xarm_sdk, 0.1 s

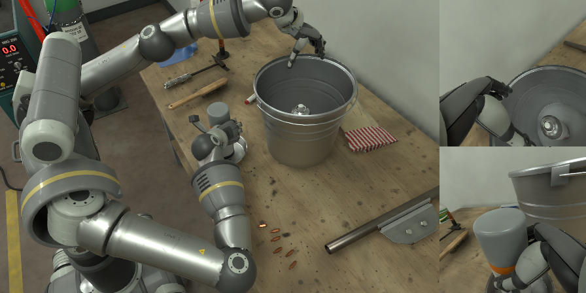R 526 35 135, 0 77 -64, 100 1 0, 62, tips 14 2 104, 18 77 105, 3 77 105, -11 74 102, -23 71 91. L 767 -35 324, -7 0 -100, -100 0 7, 81, tips 13 10 103, 18 -89 104, 3 -90 105, -10 -90 102, -24 -88 86. Camera 279 -689 886, 21 64 -74, 90 -42 -11
right.set_servo_cartesian([526.4, 35.0, 135.2, 179.7, -50.1, 90.5])
right.set_gripper_position(652)
right.move_thumb(13.9, 2.5, 104.5)
right.move_index(18.1, 76.6, 105.3)
right.move_middle(3.3, 77.2, 105.3)
right.move_ring(-10.9, 74.3, 102.2)
right.move_little(-23.1, 70.8, 91.3)
left.set_servo_cartesian([767.3, -35.4, 324.1, 176.1, -0.1, -89.9])
left.set_gripper_position(850)
left.move_thumb(13.0, 10.4, 103.1)
left.move_index(17.7, -89.1, 104.2)
left.move_middle(3.4, -89.6, 105.4)
left.move_ring(-10.3, -90.3, 102.3)
left.move_little(-23.6, -87.8, 85.8)

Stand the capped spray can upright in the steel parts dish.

right.set_servo_cartesian([526.1, 34.3, 133.5, 180.3, -50.0, 90.0])
right.set_gripper_position(670)
right.move_thumb(12.7, 2.0, 104.5)
right.move_index(18.0, 78.1, 105.2)
right.move_middle(3.3, 78.8, 105.3)
right.move_ring(-10.8, 76.2, 102.2)
right.move_little(-23.1, 73.3, 91.3)
left.set_servo_cartesian([767.4, -35.6, 324.4, 176.1, -0.1, -89.9])
left.move_thumb(13.1, 11.3, 103.3)
left.move_index(17.7, -89.3, 104.2)
left.move_middle(2.9, -89.9, 105.3)
left.move_ring(-10.3, -90.5, 102.3)
left.move_little(-23.2, -88.1, 85.4)
